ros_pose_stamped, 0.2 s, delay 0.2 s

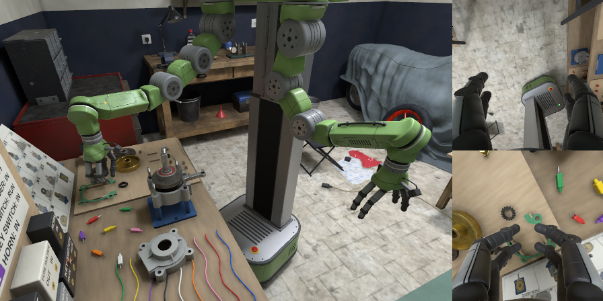R 673 -156 85, 0 0 -100, 77 64 0, 23, tips 18 -19 146, 18 19 147, -18 19 147, -18 -19 147. L 114 573 70, 0 0 -100, 85 -53 0, 126, tips 18 74 147, 18 -74 147, -18 -74 147, -18 74 147. Base. Camera 864 680 645, -58 -62 -52, -73 69 -1
right_pose: {position: {x: 0.6728, y: -0.1561, z: 0.0846}, orientation: {x: -0.427, y: -0.904, z: 0.000, w: 0.002}}
right_gripper: {position: 0.0226}
right_thumb: {thumb_x: 0.0183, thumb_y: -0.0194, thumb_z: 0.1463}
right_index: {index_x: 0.0184, index_y: 0.0192, index_z: 0.1468}
right_middle: {middle_x: -0.0184, middle_y: 0.0194, middle_z: 0.1465}
right_ring: {ring_x: -0.0184, ring_y: -0.0190, ring_z: 0.1469}
left_pose: {position: {x: 0.1137, y: 0.5733, z: 0.0702}, orientation: {x: -0.873, y: -0.487, z: -0.002, w: 0.001}}
left_gripper: {position: 0.1261}
left_thumb: {thumb_x: 0.0184, thumb_y: 0.0740, thumb_z: 0.1466}
left_index: {index_x: 0.0184, index_y: -0.0741, index_z: 0.1465}
left_middle: {middle_x: -0.0184, middle_y: -0.0741, middle_z: 0.1465}
left_ring: {ring_x: -0.0184, ring_y: 0.0741, ring_z: 0.1465}
base: {forward: 0.0000, left: 0.0000, turn_left: 0.000}

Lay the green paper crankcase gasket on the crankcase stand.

right_pose: {position: {x: 0.6600, y: -0.1673, z: 0.0725}, orientation: {x: -0.281, y: -0.960, z: 0.002, w: 0.002}}
right_gripper: {position: 0.0438}
right_thumb: {thumb_x: 0.0183, thumb_y: -0.0316, thumb_z: 0.1463}
right_index: {index_x: 0.0184, index_y: 0.0314, index_z: 0.1469}
right_middle: {middle_x: -0.0184, middle_y: 0.0316, middle_z: 0.1465}
right_ring: {ring_x: -0.0184, ring_y: -0.0313, ring_z: 0.1469}
left_pose: {position: {x: 0.1142, y: 0.5732, z: 0.0704}, orientation: {x: -0.873, y: -0.487, z: -0.002, w: 0.001}}
base: {forward: 0.0001, left: 0.0000, turn_left: 0.000}
